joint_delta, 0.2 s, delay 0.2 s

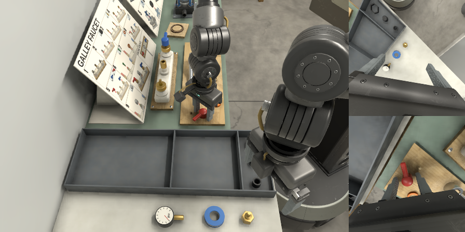R joints 98 6 -129 86 -53 10 -29, 547 -107 29, 0 0 -100, 33 -94 0, 46. L joints 111 24 -110 78 -84 21 141, 602 250 239, 0 0 -100, 0 100 0, 110. Torso joints 781. Camera 838 406 761, -22 -58 -78, -90 42 -7

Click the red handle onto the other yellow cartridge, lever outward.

R498499499498501499499460
